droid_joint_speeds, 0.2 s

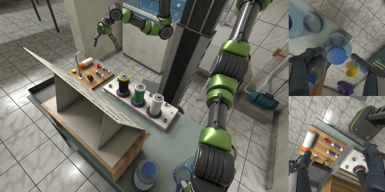R joints 36 -19 134 -10 -76 -165, 319 -419 203, 0 0 -100, -61 79 0, 126, tips 0 -75 145, 12 74 146, -12 74 146. L joints 14 48 41 -12 -50 -161, 769 409 187, 0 -1 -100, 88 48 -1, 71, tips 0 44 145, 12 -44 146, -12 -44 146. Torso joints 741. Base. Camera 907 275 750, -57 -32 -76, -60 79 12

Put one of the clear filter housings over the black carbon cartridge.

[0.00, 0.00, 0.00, 0.00, 0.00, 0.00, 0.00, 0.000, 0.000, 0.000, 0.000, 0.000, 0.000, 0.000, 0.000, 0.000, 0.01, 0.00, 0.00, 0.00, 0.01, -0.01, 0.43, 0.000, 0.000, 0.000, 0.000, 0.000, 0.000, 0.000, 0.000, 0.000, 0.000, 0.000, 0.000, 0.00]
